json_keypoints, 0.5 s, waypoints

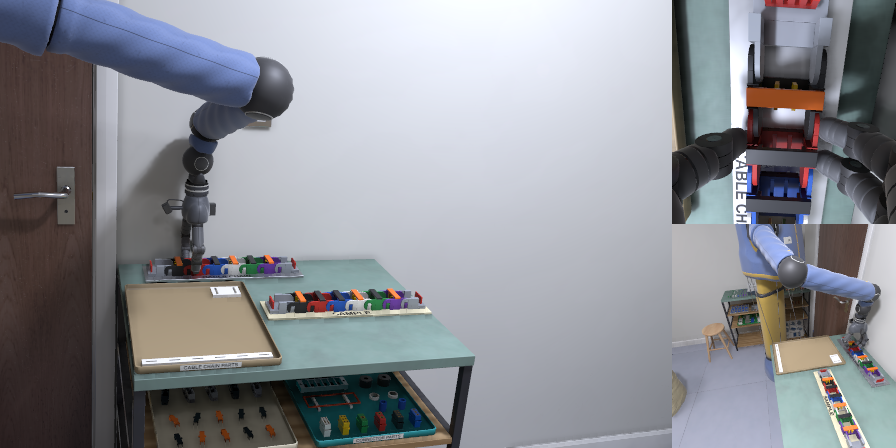R 762 -160 42, 0 0 -100, 64 76 0, 55, tips 0 -41 177, 15 37 178, -15 37 178. Base. Camera -618 -1371 717, 83 48 -29, 52 -85 10
{"arm": {"points": [762.1, -160.2, 161.6, 738.2, -188.8, 41.5, 786.5, -131.4, 41.6], "thumb": [0.0, -40.8, 176.8], "index": [15.2, 36.8, 178.2], "middle": [-15.2, 36.7, 178.4]}, "base": [0.0, 0.0, 0.000]}

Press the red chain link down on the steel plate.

{"arm": {"points": [762.2, -160.1, 166.4, 743.5, -182.6, 46.4, 781.5, -137.6, 46.5], "thumb": [0.0, -32.8, 174.8], "index": [15.2, 33.8, 177.2], "middle": [-15.2, 32.7, 177.4]}}
